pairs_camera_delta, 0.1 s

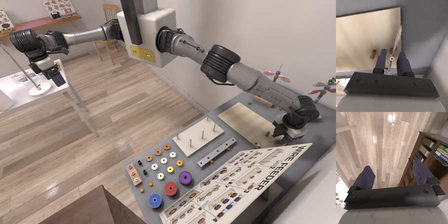R -519 -151 715, 10 68 72, 79 39 -48, 94. L 480 109 660, 10 68 72, 26 68 -68, 28. Base. Camera 1450, -10 -68 -72

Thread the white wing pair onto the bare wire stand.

L: position x=+0 y=+0 z=+0 grip=-18 | base forward=+0 left=+0 turn_left=+0.0
